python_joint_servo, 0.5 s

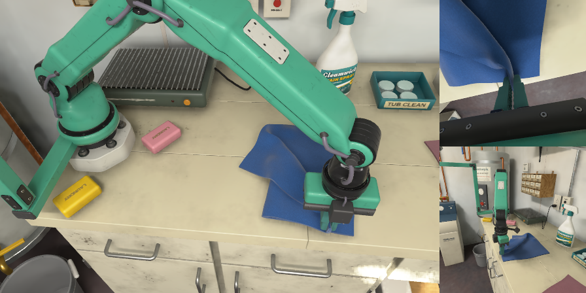R joints 19 48 77 54 -108, 535 -187 909, 0 0 -100, 100 -3 0, 5. Camera 409 -509 1465, -14 66 -74, 99 13 -7
arm.servo_j([0.336, 0.845, 1.351, 0.947, -1.876])
arm.gripper.move(0.005)

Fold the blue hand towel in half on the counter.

arm.servo_j([0.335, 0.850, 1.349, 0.942, -1.876])
arm.gripper.move(0.033)
